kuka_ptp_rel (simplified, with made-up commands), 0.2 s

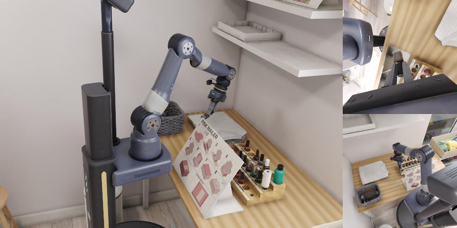R joints -7 33 81 3 86 68, 445 59 275, -35 0 -94, 82 47 -31, 17. Torso joints 534. Base. Camera -482 -1271 1034, 42 80 -44, 89 -45 4

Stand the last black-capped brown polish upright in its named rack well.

PTP_REL {A1 0.79, A2 0.31, A3 -1.80, A4 -5.49, A5 -1.03, A6 6.13}
GRIP(11.2)
